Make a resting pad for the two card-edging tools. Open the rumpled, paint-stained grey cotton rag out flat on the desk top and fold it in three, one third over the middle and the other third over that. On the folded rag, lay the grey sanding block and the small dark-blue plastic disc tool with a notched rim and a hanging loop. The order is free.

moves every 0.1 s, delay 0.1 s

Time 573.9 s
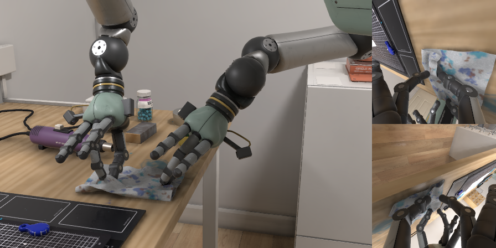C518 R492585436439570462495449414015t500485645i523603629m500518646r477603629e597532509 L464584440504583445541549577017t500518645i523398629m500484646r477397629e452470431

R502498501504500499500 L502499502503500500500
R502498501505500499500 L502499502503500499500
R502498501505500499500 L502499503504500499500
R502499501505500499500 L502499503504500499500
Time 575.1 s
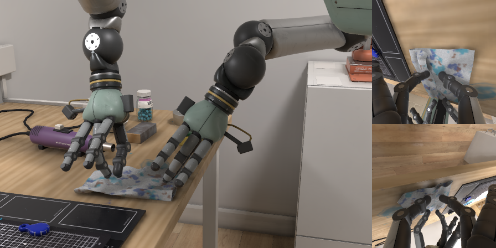C518 R493585439444580479493471405015t500485645i523603629m500518646r477603629e589527507 L465584444509593464539530587017t500518645i523398629m500484646r477397629e447468416

R502499503505500499500 L503498504506497500500e496505483
R502499502505500499500 L502498503506497499500e496507481
R501499501505500499500 L502499501505498499500e497506484
R501499502505500499500 L502499502505498499500
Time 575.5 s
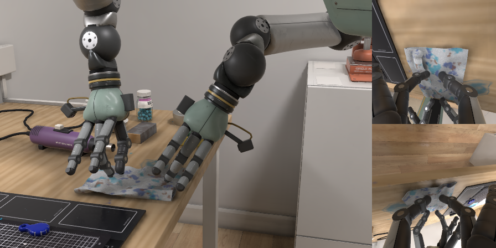C518 R493584440445582486493478403015t500485645i523603629m500518646r477603629e586526506 L466584446512596473535522591017t500518645i523398629m500484646r477397629e446470408

R502500502504500498500 L502499503505498500500
R502499502504500499500 L502498503504498500500
R502499501503500499500 L502499502504498499500e499507488
R502499501503500499500 L502499501503498500500e499508489
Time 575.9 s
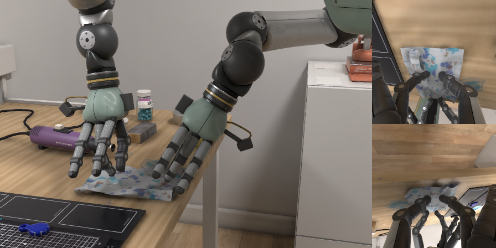C518 R493585441446584491493484401015t500485645i523603629m500518646r477603629e584525505 L466584447513597479533515593017t500518645i523398629m500484646r477397629e445471403

L501499499502499500500e499504493
R501499500
hold
hold
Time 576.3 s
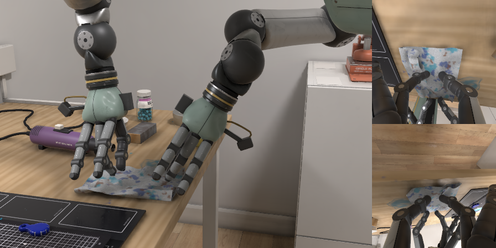C518 R493585442447584493492487401015t500485645i523603629m500518646r477603629e583525505 L466584447514597482532513594017t500518645i523398629m500484646r477397629e445472401

R501499499501500500500t500501500m500499500 L501498499501499500500t500498500m500501500
R501498497502500501500m500496500 L501497498
R501497496502500501500 L500496497502499500500t500493498i500502502m500509497r500502502
R501497497502500501500m500498500 L500496497503499500500t500498500i500500499m500501500r500500501
